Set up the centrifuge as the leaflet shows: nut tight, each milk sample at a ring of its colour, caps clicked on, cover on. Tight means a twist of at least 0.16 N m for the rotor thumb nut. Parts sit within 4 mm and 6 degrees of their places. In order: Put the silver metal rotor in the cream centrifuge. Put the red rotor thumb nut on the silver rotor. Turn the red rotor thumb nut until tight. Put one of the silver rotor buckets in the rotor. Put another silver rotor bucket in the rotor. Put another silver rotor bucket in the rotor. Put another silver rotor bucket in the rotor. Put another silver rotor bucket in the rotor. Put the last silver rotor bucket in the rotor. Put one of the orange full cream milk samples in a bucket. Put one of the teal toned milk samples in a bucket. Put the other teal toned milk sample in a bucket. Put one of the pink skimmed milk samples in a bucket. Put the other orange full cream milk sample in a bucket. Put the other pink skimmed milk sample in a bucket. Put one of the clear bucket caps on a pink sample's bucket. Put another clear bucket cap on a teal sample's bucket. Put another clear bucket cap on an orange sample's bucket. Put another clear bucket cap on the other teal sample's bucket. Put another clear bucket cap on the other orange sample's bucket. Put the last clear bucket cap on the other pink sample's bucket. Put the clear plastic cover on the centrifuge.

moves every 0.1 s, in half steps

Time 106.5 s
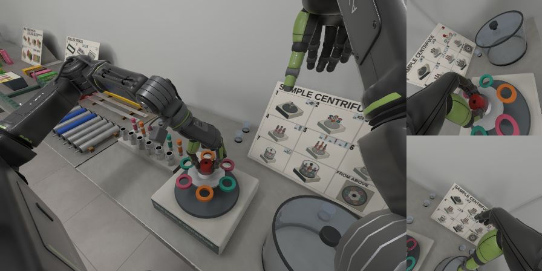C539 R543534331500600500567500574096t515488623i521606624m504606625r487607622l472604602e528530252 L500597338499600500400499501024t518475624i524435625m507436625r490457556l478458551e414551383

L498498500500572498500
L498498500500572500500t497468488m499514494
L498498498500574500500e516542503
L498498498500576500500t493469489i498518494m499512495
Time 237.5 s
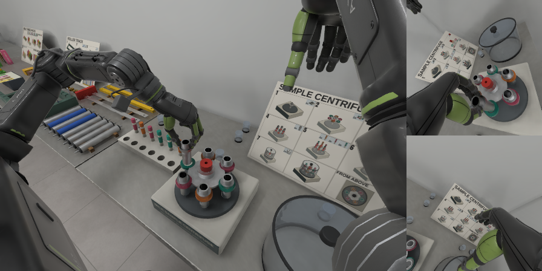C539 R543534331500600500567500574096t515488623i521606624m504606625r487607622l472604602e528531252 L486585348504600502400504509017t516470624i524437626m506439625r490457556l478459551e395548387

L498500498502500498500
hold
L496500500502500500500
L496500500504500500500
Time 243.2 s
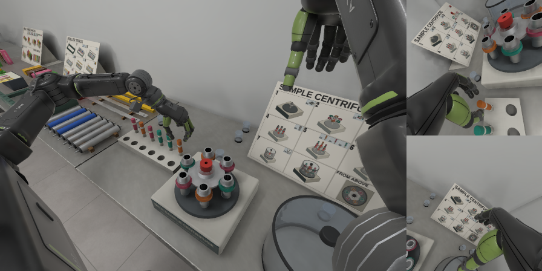C539 R543533331500600500567500574096t515488623i521606624m504606625r487607622l472604602e528530252 L476610384500600500400500509032t515477624i523430626m506430625r490460566l479461560e377567393

L500524498
L498522498
L498514498
L498506498
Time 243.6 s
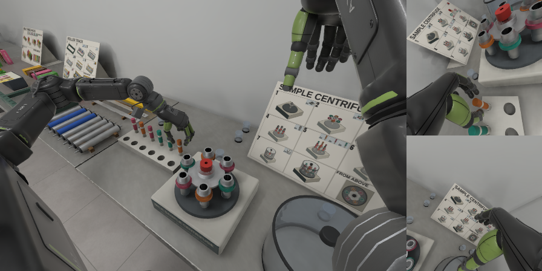C539 R543534331500600500567500574096t515488623i521606624m504606625r487607622l472604602e528530252 L476615384500600500400500509032t515477624i523430626m506430625r490460566l479461560e377569393

L500500498
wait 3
Lt500496500i500506500m500505500
hold
Lt500496500i500506500m500505500
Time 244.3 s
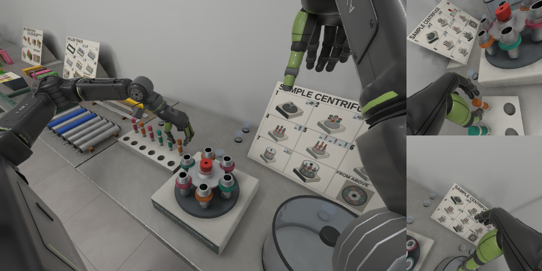C539 R543534331500600500567500574096t515488623i521606624m504606625r487607622l472604602e528530252 L476615384500600500400500509025t515474624i524434626m506433625r490460566l479461560e377569393

Lt500496500i500506500m500505500
Li500506500m500505500
Lt499496500i500506500m500505500
Lt499496500i500506499m500505500
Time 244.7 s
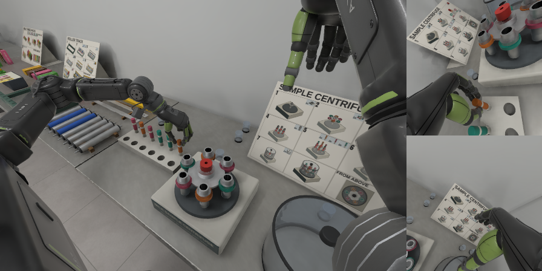C539 R543534331500600500567500574096t515488623i521606624m504606625r487607622l472604602e528530252 L476615384500600500400500509015t515470624i524441626m506439625r490460566l479461560e377569393

Lt500496500i500506499m500505500
Lt500501500i500501500m500505500
Lt501496499i500502499m500501499
Lt501490497i499504498m500503498r500500498l500500499
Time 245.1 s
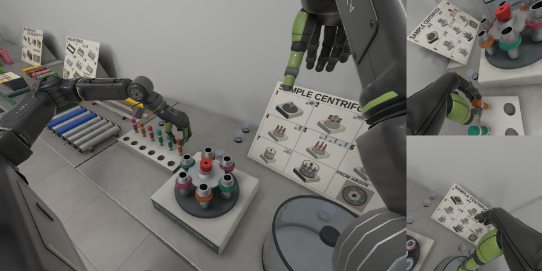C539 R543533331500600500567500574096t515488623i521606624m504606625r487607622l472604602e528530252 L476615384500600500400500509012t515470625i524443626m506443626r490460566l479461560e377569393

Lt501486496i499505498r500500497l501500497
Lm500504498
L498496498i499506498m500505498r500500497l501499497
L498488498r500500497l501500498
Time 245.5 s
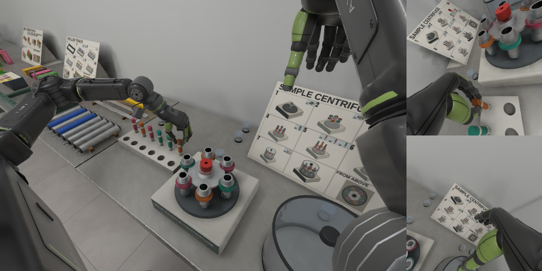C539 R543534331500600500567500574096t515488623i521606624m504606625r487607622l472604602e528530252 L476615384500600500400500509010t515468624i524443625m507442625r490460563l479461557e377569393

L498476498i498506498l500500498
L500468498r500500497l500500498e504482498
L500466498
L500464498r500499497l500499498
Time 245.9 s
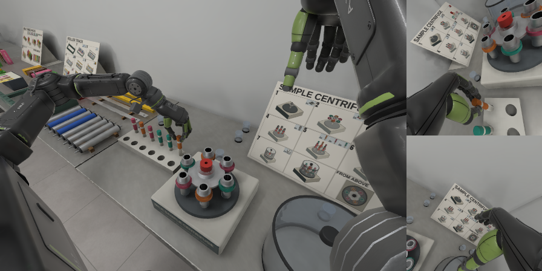C539 R543534331500600500567500574096t515488623i521606624m504606625r487607622l472604602e528531252 L476610384500600500400500509010t515468624i524443625m507442625r490460560l479460554e377566393

L498460498
L498452496
L500442496r500499498l500499498
L500428496
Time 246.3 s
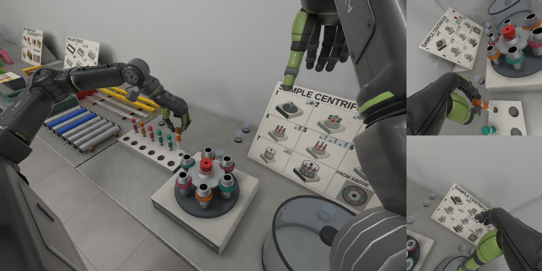C539 R543533331500600500567500574096t515488623i521606624m504606625r487607622l472604602e528531252 L476600383500600500400500509010t515468624i523443625m507442625r490459557l479459552e377563392

L500418498e512462493
L502408496r500498499
L503404492
L508406473
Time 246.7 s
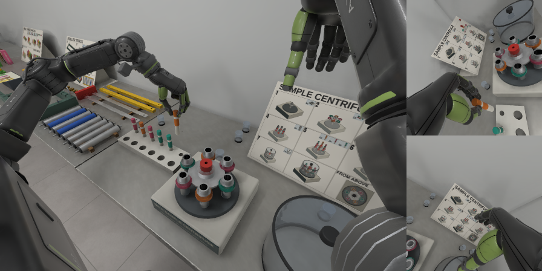C539 R543533331500600500567500574096t515488623i521606624m504606625r487607622l472604602e528531252 L476584383500600500400500509010t515468624i523443625m507442625r490458556l478459551e380555391

L515414453
L524436428e539452483
L530462412
L532482406
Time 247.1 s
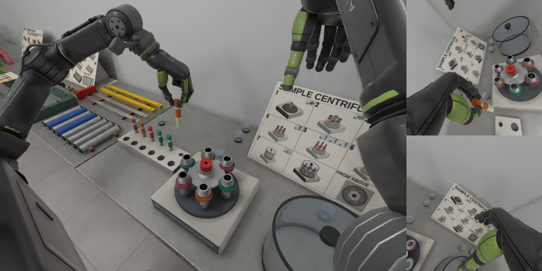C539 R543533331500600500567500574096t515488623i521606624m504606625r487607622l472604602e528530252 L481567369500600500400500509010t515468624i523443625m507442625r490457556l478459551e388545388

L532494404
L532496402e549468475
L534496400
L532498402
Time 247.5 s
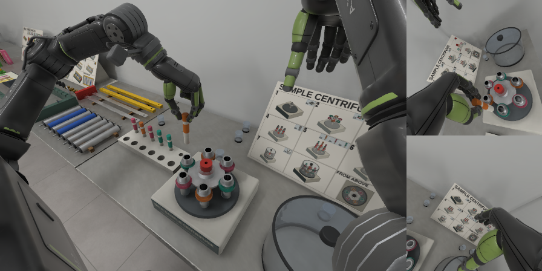C539 R543534331500600500567500574096t515488623i521606624m504606625r487607622l472604602e528531252 L489567348500600500400500509010t515468624i523443625m507442625r490457556l478459551e398539383

L532498406
L528500412e550470465
L525500422
L520500435
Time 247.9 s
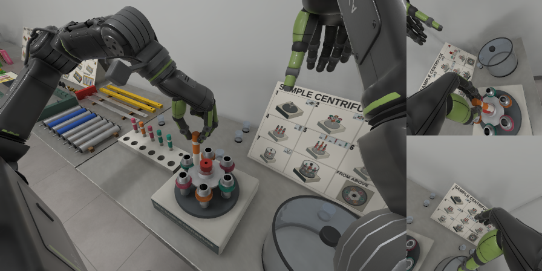C539 R543534331500600500567500574096t515488623i521606624m504606625r487607622l472604602e528530252 L496567330500600500400500509010t515468624i523443625m507442625r490457556l478459551e410533375

L515500447
L508510465
L503520484
L498520494
